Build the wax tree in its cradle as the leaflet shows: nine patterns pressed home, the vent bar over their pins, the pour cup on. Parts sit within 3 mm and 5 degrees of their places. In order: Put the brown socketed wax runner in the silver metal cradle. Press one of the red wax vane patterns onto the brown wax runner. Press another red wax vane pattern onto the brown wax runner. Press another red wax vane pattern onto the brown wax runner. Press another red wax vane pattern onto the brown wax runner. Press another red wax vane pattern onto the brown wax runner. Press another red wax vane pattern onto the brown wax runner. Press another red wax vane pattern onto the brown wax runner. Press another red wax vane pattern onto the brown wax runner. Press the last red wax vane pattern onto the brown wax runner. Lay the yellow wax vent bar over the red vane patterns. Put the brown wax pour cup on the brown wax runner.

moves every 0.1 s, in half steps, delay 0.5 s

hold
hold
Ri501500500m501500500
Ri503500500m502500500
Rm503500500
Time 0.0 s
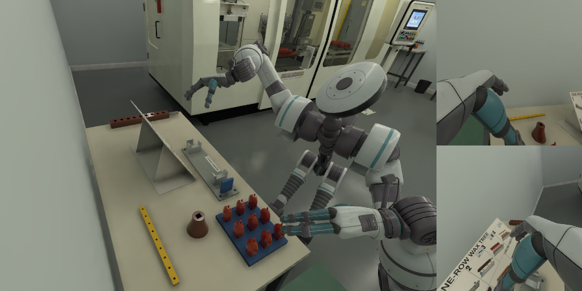C536 R485615492450568446431507572119t521486652i530629654m506630655e565583610 L566623342437565543576539552119t521513652i530370654m506370654e675699340

Ri503501500
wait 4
R500494500 L500494500e521484493
R500482502e494490503 L500480502e550454482
R502470502e490484503 L504468499e563436478
R502472502e488484502 L504474499e558440483
R500486498e488492500 L500490498e547460489
Le527482494
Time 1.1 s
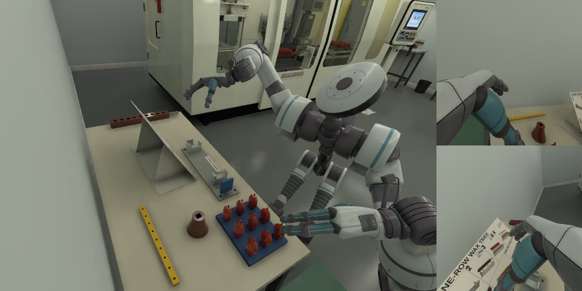C536 R485615492450568446431507572119t521486652i534630654m509630655e565583610 L566623342437565544576539552119t521513652i530370654m506370654e676697339

hold
hold
R500500502
R499502504t500501501i500498501m500499500
R486508514t500504501i500495501m500495500 L500500500
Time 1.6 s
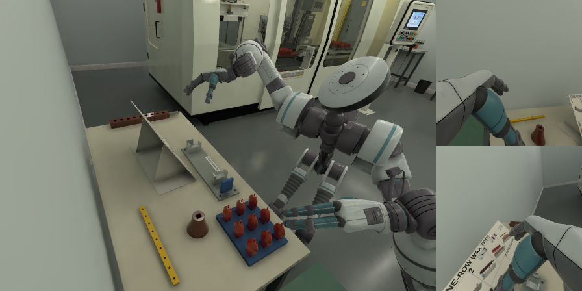C536 R485610492450568446431507572119t521486652i534630654m509630655e562580610 L566618342438565543576539552119t521514652i530370654m506370654e689685335

R472514529498498498500t500507501i500492501m500492500
R453524548493498497500t500509501i500492500m500490500
R439532566493498497500t500511500i500495498m500489500
R431538575494500499500t500511500m500489500
R427540578494500499500t500511500i500496499m500489500
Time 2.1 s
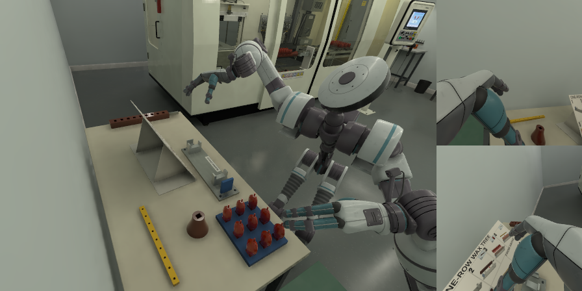C536 R485610492450568446431507572119t521487652i534629654m509630655e563581611 L566618342437565544576539552119t521514652i530370654m506370654e689685335

R427542576496502499500t500506500i500493500m500495500
R425544576498502498500t500505500i500494500m500495500
R426546574498504498500t500504500i500495500m500496500
R424546572i500495500
R426548572502506500500t500508500m500497499
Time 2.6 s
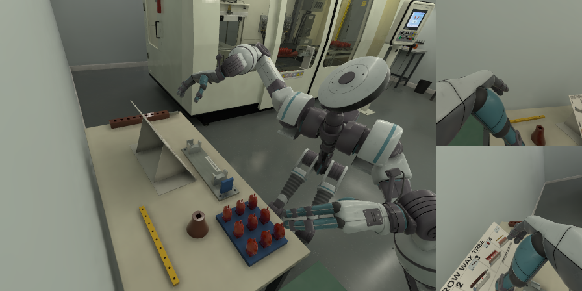C536 R470618507453566442430512570092t522503653i534616654m509613654e573591619 L566618342437565544576539552119t521514652i530370654m506370654e689685335

R426550570504508499500t499500500i500499500m500499500
R425554566506508499500t500499500i500499500
R425556564506508499500e469510495
R426558562508510499500t500499500e460512492
R426558560512510498500e456510489
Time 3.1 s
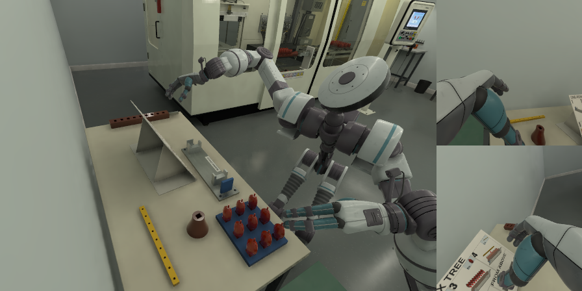C536 R451630526453565440431515571076t522510653i534607655m509606654e576595621 L566618342437565544576539552119t521514652i530370654m506370654e689685335

R428562558514510498500e449508484
R428562556516512498500e447508482
R428562556518512497500e440512479
R426562556521512495500
R426560556523514494500
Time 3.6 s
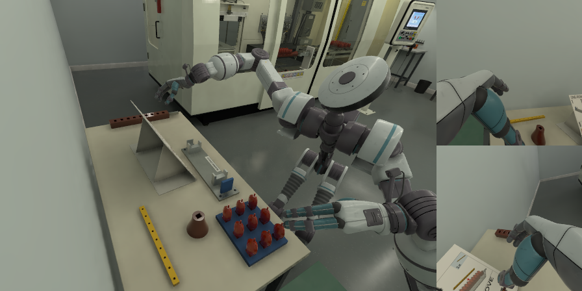C536 R432644543451569447436512576074t521511653i534605655m509605654e567597619 L566618342437565543576539552119t521514652i530370654m506370654e689685335

R426560556523514494500
R428554556525514494500
R432548555525512494500
R446536543522510497500
R460524530514508498500
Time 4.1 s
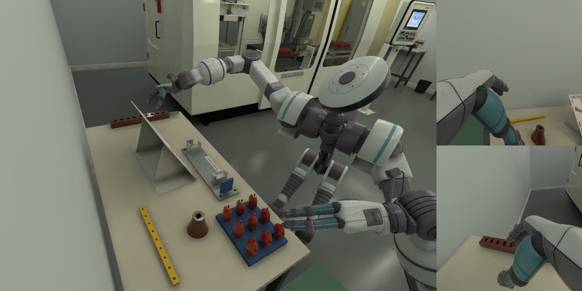C536 R413660559450578463443503582074t521511653i534605655m509605654e552600613 L566618342437565543576539552119t521514652i530370654m506370654e689685335

R478510517508506499500
hold
hold
hold
R500518498
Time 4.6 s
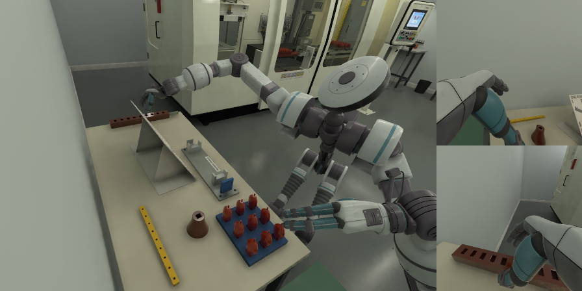C536 R396673573452586483450489586074t521511653i534605655m509605654e537604606 L566618342438565543576539552119t521514652i530370654m506370654e689685335

R499538496502498502500
R499548494
R497548494
R497544496
R496540499t500502500i500498500m500498500
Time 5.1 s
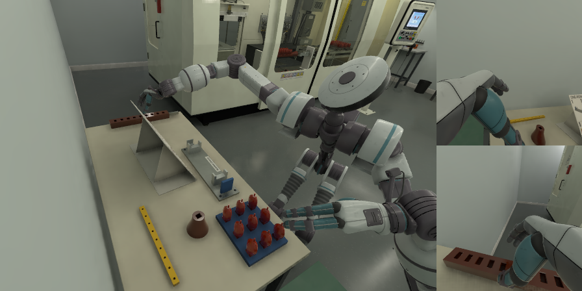C536 R395674575452587486452487587074t521511653i534605655m509605654e536605605 L566618342437565543576539552119t521514652i530370654m506370654e689685335

R496536501t500505500i500495500m500495500
R496532499i500495500
R498520498t500505500i500495500m500495500
Rt500504500i500495500m500495500
Rt500504500i500495500m500495500
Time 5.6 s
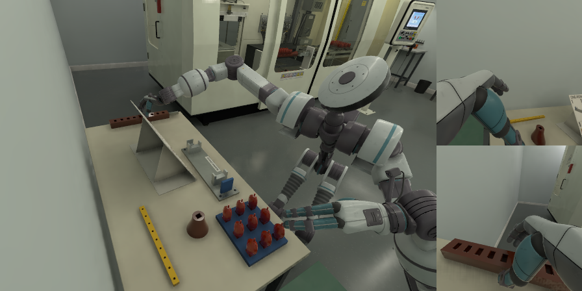C536 R394686573452587486451486586074t521511653i534605655m509605654e533608603 L566618342437565544576539552119t521514652i530370654m506370654e689685335

Rt500504500i500495500m500495500
Rt500504500i500495500m500495500
Rt500504500i500495500m500495500
Rt500504500i500499500m500495500
Rt500504500i500501500m501500500
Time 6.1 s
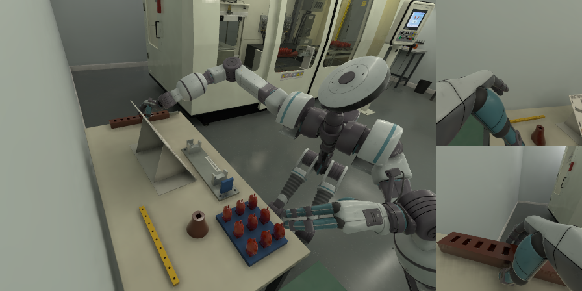C536 R393691573452587486451486586060t522517653i533597655m509597655e531609602 L566618342437565543576539552119t521514652i530370654m506370654e689685335

Rt500504500m500501500
Rt500505499i500496499m500496499
Rt501519496i499489498m499488496
Rt503532491i498482496m499481494
R500498500t503536489i498481496m499480493
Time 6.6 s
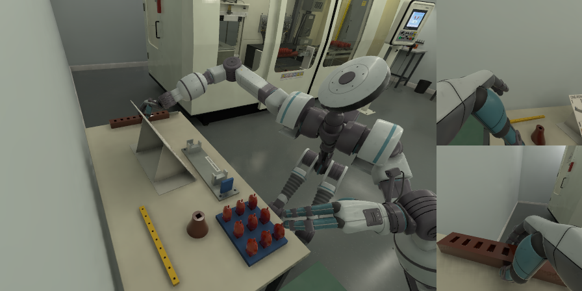C536 R393691574452587487451486586049t522523653i534593655m509591655e531609603 L566618342437565544576539552119t521514652i530370654m506370654e689685335

R502488500t503536489i498480496m499479493
R502478500e507504507
R502470500m500480494e509500507
R502464502t505538488i499482496m500481494
R502456502
R502452500
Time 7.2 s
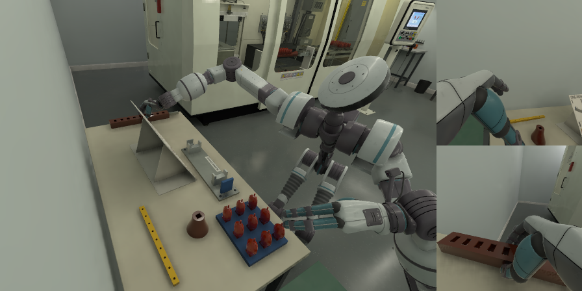C536 R393691573452587486451487586044t521527653i533591654m508591654e531609603 L566618342438565543576539552119t521514652i530370654m506370654e689685335

R502456500
R502464502
R502474502
hold
hold
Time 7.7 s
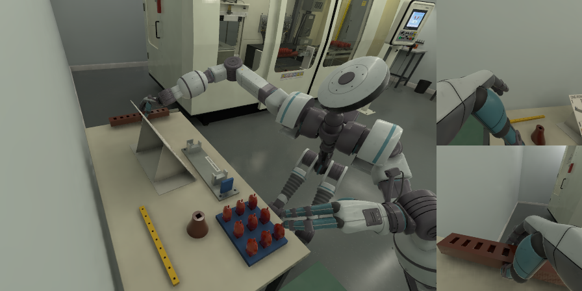C536 R393684573452587487451486586044t521525653i533590654m509589654e534608604 L566618342438565544576539552119t521514652i530370654m506370654e689685335

hold
B500501499
B498504498
B497509495
B495514492
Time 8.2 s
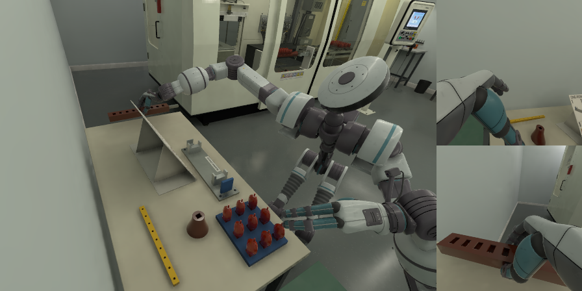C536 R394679574452587487451486586044t521525653i534590654m509589654e535607604 L566618342438565543576539552119t521514652i530370654m506370654e689685335

B493518489
B492522487
B491526485
B489530483
B488533482
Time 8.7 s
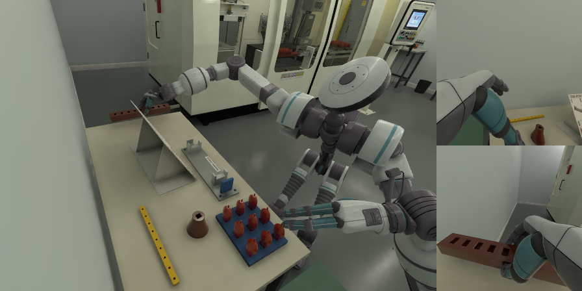C536 R397679576452587487452487587044t521525653i534590654m509590654e539607605 L566618342438565544577538551119t521514652i530370654m506370654e690685333

B487535480
B487537479
B487538478
B487539478
R502494498 B486540478
